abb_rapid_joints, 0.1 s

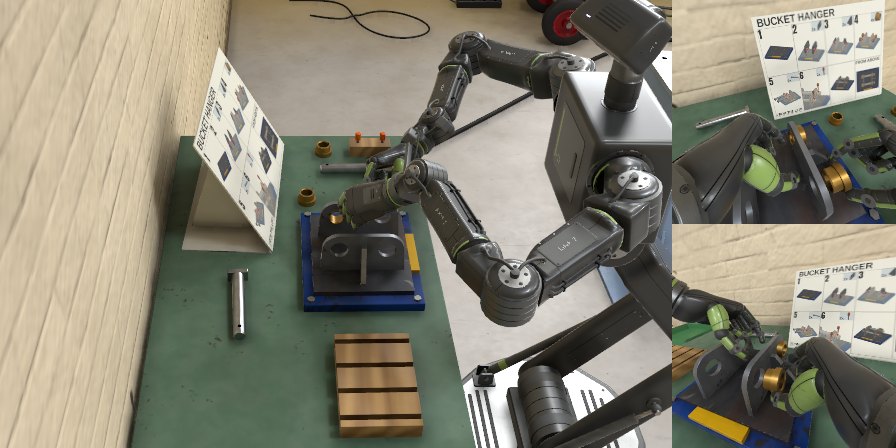R joints 72 56 -91 127 12 -34 117, 465 -48 939, 17 73 -67, 96 2 26, 20, tips 14 23 125, 16 72 126, 6 45 63, -10 43 56, -22 42 51. L joints 79 41 -77 113 55 -62 87, 512 34 967, 0 -50 -86, -100 -2 1, 29, tips 15 -16 124, 16 -78 125, 6 -43 74, -10 -40 66, -21 -39 59. Torso joints 373. Base. Camera 646 1501 2072, -4 -79 -61, -100 3 3
T_ROB_R: MoveAbsJ [72.2,56.1,-91.0,126.8,12.2,-34.4,117.2], vmax, fine, tool0;
T_ROB_R: g_MoveTo 20.5;
T_ROB_R: Set_thumb [14.0,22.9,124.5];
T_ROB_R: Set_index [16.3,72.2,125.6];
T_ROB_R: Set_middle [6.2,44.6,62.9];
T_ROB_R: Set_ring [-10.3,42.6,56.1];
T_ROB_R: Set_little [-22.0,41.7,50.9];
T_ROB_L: MoveAbsJ [79.3,40.6,-77.2,112.6,54.9,-62.4,87.4], vmax, fine, tool0;
T_ROB_L: g_MoveTo 29.5;
T_ROB_L: Set_thumb [15.0,-16.1,124.2];
T_ROB_L: Set_index [15.5,-77.8,125.4];
T_ROB_L: Set_middle [6.1,-43.3,74.0];
T_ROB_L: Set_ring [-9.7,-40.2,65.9];
T_ROB_L: Set_little [-21.5,-39.4,59.3];
Set_torso [373.1];
Set_base [0.0,0.0,0.0];

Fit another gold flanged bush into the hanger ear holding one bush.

T_ROB_R: MoveAbsJ [71.0,55.4,-89.9,127.5,10.9,-36.5,118.7], vmax, fine, tool0;
T_ROB_R: g_MoveTo 5.3;
T_ROB_R: Set_thumb [17.9,49.6,117.1];
T_ROB_R: Set_index [18.2,45.8,117.5];
T_ROB_R: Set_middle [6.2,44.6,62.8];
T_ROB_R: Set_ring [-10.4,42.9,56.1];
T_ROB_R: Set_little [-21.3,40.9,51.4];
T_ROB_L: MoveAbsJ [79.3,40.0,-77.2,112.3,54.6,-62.7,87.8], vmax, fine, tool0;
T_ROB_L: g_MoveTo 30.0;
T_ROB_L: Set_thumb [14.5,-15.3,124.2];
T_ROB_L: Set_index [15.0,-78.5,125.3];
T_ROB_L: Set_middle [6.1,-43.6,73.5];
T_ROB_L: Set_ring [-9.8,-40.0,65.4];
T_ROB_L: Set_little [-21.2,-39.3,58.7];
Set_base [0.0,-0.1,0.0];
